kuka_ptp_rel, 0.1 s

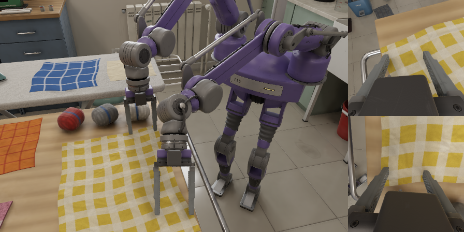R joints 4 43 115 8 79 -50, 637 -190 884, 13 13 -98, 71 -71 0, 67. L joints -17 72 101 -43 58 64, 834 53 883, 63 40 -67, 54 -84 0, 67. Torso joints 330. Camera 1156 252 1433, -68 -43 -59, -53 85 0

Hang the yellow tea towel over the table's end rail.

R: PTP_REL {A1 -0.09, A2 0.37, A3 0.34, A4 -0.03, A5 0.01, A6 0.10}
L: PTP_REL {A1 0.04, A2 0.38, A3 0.29, A4 0.04, A5 -0.02, A6 -0.05}
